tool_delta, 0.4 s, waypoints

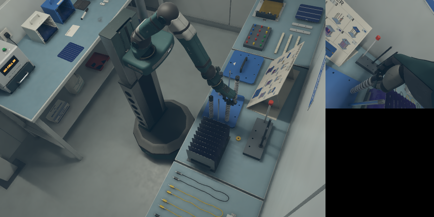R 158 1315 815, 1 100 0, 82 -1 -58, 18, tips 15 30 125, 24 63 126, 7 64 125. Base. Camera 1564, -14 85 52, 99 16 0

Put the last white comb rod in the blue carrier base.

R500500507500500500485t503515495i498492498m499493497 B500500500
